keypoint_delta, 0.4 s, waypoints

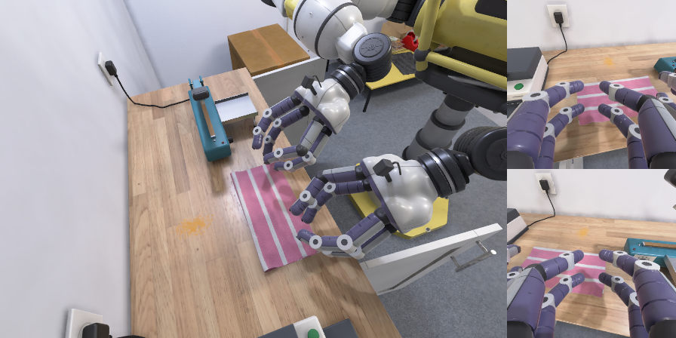R 2 517 442, -76 51 -41, -47 0 88, 32, tips 29 -29 234, 29 29 235, -29 29 234, -29 -29 234. L 79 517 233, -86 50 -12, -14 0 99, 32, tips 29 29 235, 29 -29 234, -29 -29 235, -29 28 235. Camera 1469, -7 79 60, 100 8 0

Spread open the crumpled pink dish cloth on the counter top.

R499407499501499497497499505t500500500i500500500m500500500r500500500 L500408500500499496499499505t500500500i500500500m500499500r500500500
